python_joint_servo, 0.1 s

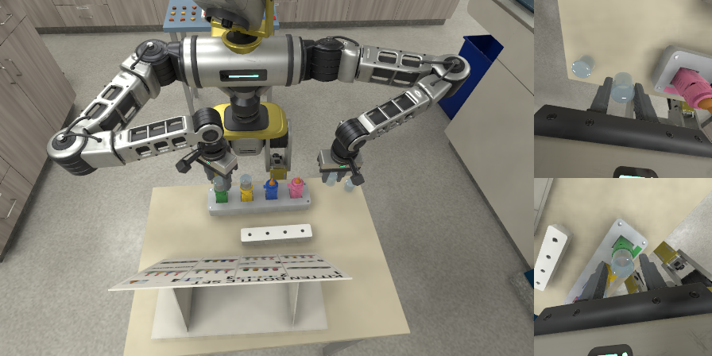R joints 79 33 -83 135 -96 97 140, 272 -81 961, 0 0 -100, -63 -78 0, 50. L joints 101 74 -118 141 -95 80 67, 248 251 919, -12 -1 -99, 2 -100 0, 33. Torso joints 431. Base. Camera 747 8 1614, -59 6 -81, 7 100 2
right.servo_j([1.382, 0.569, -1.457, 2.348, -1.677, 1.690, 2.440])
right.gripper.move(0.050)
left.servo_j([1.768, 1.294, -2.055, 2.466, -1.656, 1.388, 1.177])
left.gripper.move(0.033)
torso.move(0.431)
base.move(0.000, 0.000, 0.000)

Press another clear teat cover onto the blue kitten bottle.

right.servo_j([1.426, 0.606, -1.401, 2.353, -1.596, 1.717, 2.412])
left.servo_j([1.877, 1.150, -1.961, 2.446, -1.455, 1.441, 1.272])
left.gripper.move(0.025)
